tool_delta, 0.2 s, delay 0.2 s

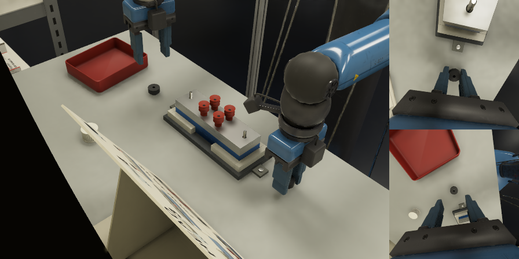R -88 501 801, -1 100 0, 86 1 50, 53. L 171 582 510, 0 100 0, 76 0 65, 27. Base. Camera 608, 1 67 74, 100 -1 0

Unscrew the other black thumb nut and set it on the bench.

R500500500500500500500 L500500504500500500490 B500500500
